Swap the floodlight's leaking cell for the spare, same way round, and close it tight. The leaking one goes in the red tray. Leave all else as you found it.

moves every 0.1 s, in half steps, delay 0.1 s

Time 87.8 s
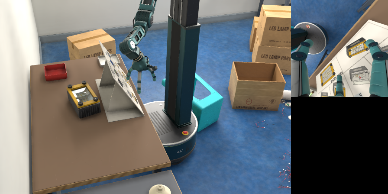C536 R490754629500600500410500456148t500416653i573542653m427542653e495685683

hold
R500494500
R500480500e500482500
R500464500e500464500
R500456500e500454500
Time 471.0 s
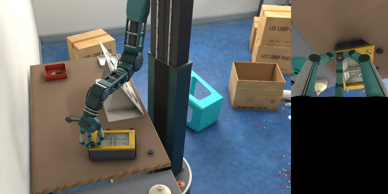C536 R439758515500600500564500577022t500481653i517510653m483510653e481696587

R500500500502562499500t500516493i483490490m517490490
R500500500502586499500
R500498500500602500500t500515492i483490490m517490490
R502498499500610500500t500516492i482489489m519489489
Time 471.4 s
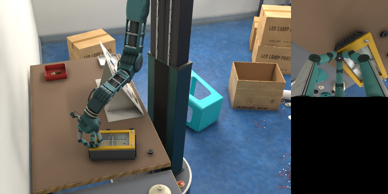C536 R439758515500600500592500538019t500483652i516509652m484509652e481695583

R502498499500614500500
R502498499500616500500
R502498499502616499500
R502498499502614499500
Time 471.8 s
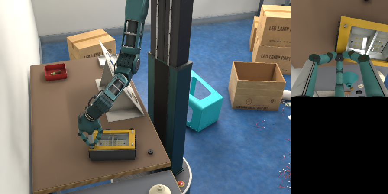C536 R439758515500600499591500458019t500483652i515509652m485509652e478690571

R500498500502614499500
R499498498502614499500
R499498498500616500500
R500498500500616500500
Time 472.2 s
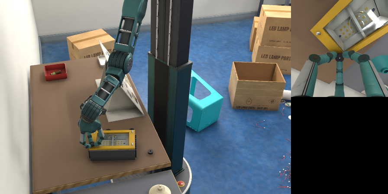C536 R439758515500600500531500405018t500483652i516509652m485509652e471681557

R500498500499614498500
R499498498499614498500
R500498500499616498500
R500498500500616500500
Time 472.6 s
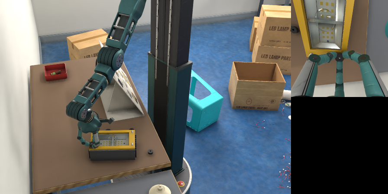C536 R439758515500600500451500413018t500483652i515509652m485509652e461673552

R500498500500616500500
R499498498500616500500
R498498501497614499500
R498498501497616499500i482489489m518488488
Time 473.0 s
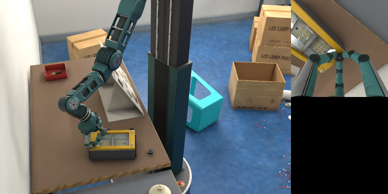C536 R439758515500600501403500477018t500483652i515509652m485509652e459678560

R498500501500618500500
R500500500500616500500
R500498500498616501500i482489489m518488488
R499500503498616501500i482489489m518488488
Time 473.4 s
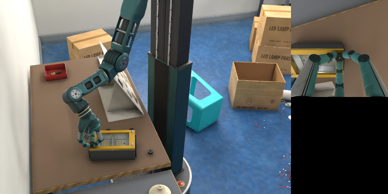C536 R439758515500600500417500556019t500483652i516509652m484509652e464688573

R499500503500608500500i482489489m519487488
R501502502500590500500i482489489m518488488
R501502502500560500500i482489489m518488489
R499502503501528502500i481488489m518488489
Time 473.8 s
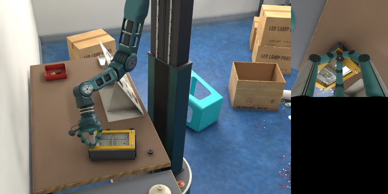C536 R439758515501600500473501596019t500484652i516509652m484509652e473693583

R499502503501510502500i481488489m519488489
Ri481488489m519488489
R501502502i482489489m518488488
Ri482489489m518488488
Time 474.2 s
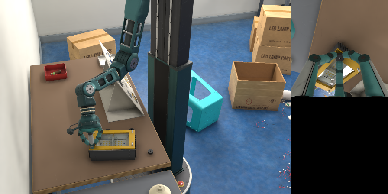C536 R439758515500600500480500598018t500484652i516509652m484509652e475694584

R501502502500498500500t500508496i490494495m510494495
Rt500499500i499500500m500500501
R501502502500488500500i501500500m499500500
R501500502500470500500t500499500i501501500m499501500
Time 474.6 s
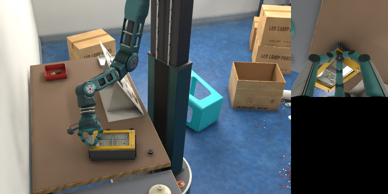C536 R439758515500600500478500598021t500482652i517510652m484509652e475694585

R498500501502442499500t500499500i501501500m498501500
R498498501502412499500t500498500i502501500m497501500
R500496500500394500500t500491499i507504500m493504500
R499496498500388500500t500490499i506503500
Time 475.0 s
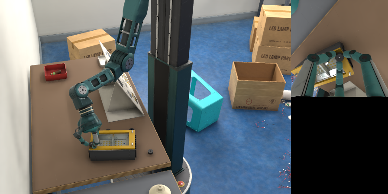C536 R439758515500600500435500576026t500479653i519511652m481511652e470692580

R499496498499386498500t500494500
R499498498501384497500
R499498498502386499500
R499498498500386500500t500501500
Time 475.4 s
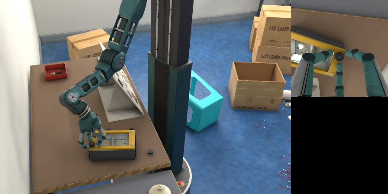C536 R439758515500600500400500503040t500471652i524514652m476514652e461684568

R500498500500386500500
R502498499500386500500
R502498499500386500500
R501500497501386502500
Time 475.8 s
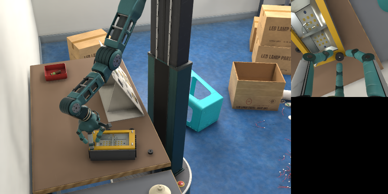C536 R439757515501600499429500429039t500472652i524514652m476514652e458675556

R502500499501386502500
R501500497501386502500
R500500500500386500500
R500500500500386500500
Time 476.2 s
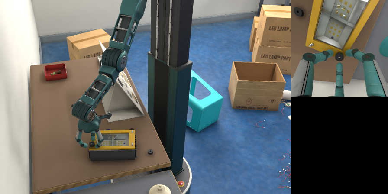C536 R439757515501600500504500400039t500472652i524514652m476514652e465676553

R501500502499386503500
R502500499499386503500
R503500501498386501500
R501502502500386500500
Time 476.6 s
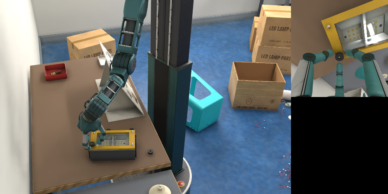C536 R439757515501600500577500436039t500472652i524514652m476514652e474685563

R501502502498386501500
R500500500498386501500
R501500502498386501500
R501500502498386501500
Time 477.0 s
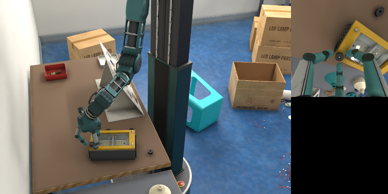C536 R439757515501600501599499513039t500472652i524514652m476514652e480693577

R500502500498396501500
R499506498497414499500
R499506498497442499500
R498502501498472501500
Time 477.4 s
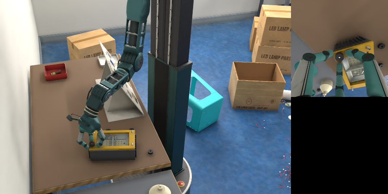C536 R439758515500600500568500573039t500472652i524514652m476514652e481695586

hold
hold
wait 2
R501502502
hold
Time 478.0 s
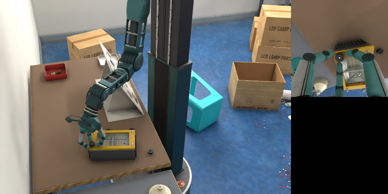C536 R438758515500600500563500578039t500472652i524514652m476514652e481696587

hold
hold
Rt500504500i496498500m503498500
hold
Rt500504500i496498500m503498500
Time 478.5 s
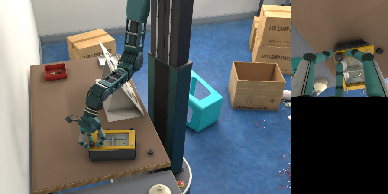C536 R439758516500600500563500577036t500474652i523513652m477513652e481696587

Rt500504500i496497500m504498500
Rt500504500i496498500
Rt500504500i496497500m504498500
Rt500504500i496497500m504498500
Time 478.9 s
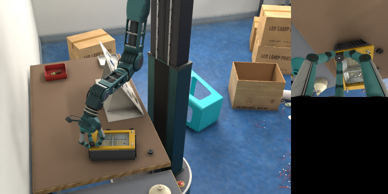C536 R439758515500600500563500577026t500479652i518510653m481511652e481696587

Rt500499500i496497500m504498500
Rt500501500i499499500m500500501
Rt500507497i492495495m507496496
Rt500513494i484491490m515491491
Rt500517492i479488487m520489488
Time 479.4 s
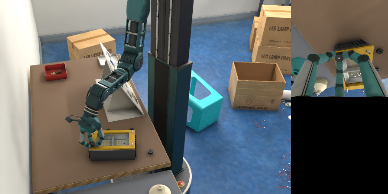C536 R439758516500600500563500577020t500481652i515509652m484509652e481696587

R502500499499510498500
R502498499499528498500i481489488
R502498499502554499500i481489489
R502498499502582499500
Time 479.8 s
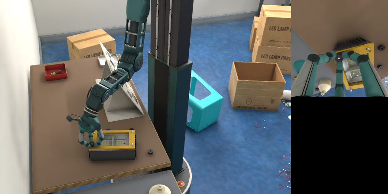C536 R439758516501600500573500568018t500481652i514508652m485509651e481696587

R502498499500602500500
R500498500501612502500
R499498498501606502500
R497498497503590501500i483490490m518490490
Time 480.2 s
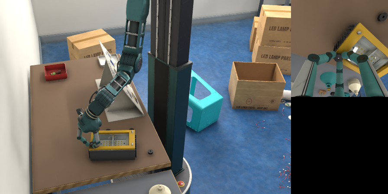C536 R439758516501600499600500504018t500481652i513508652m485509651e481694579

R499500498502564499500
R497498497501532502500
hold
hold
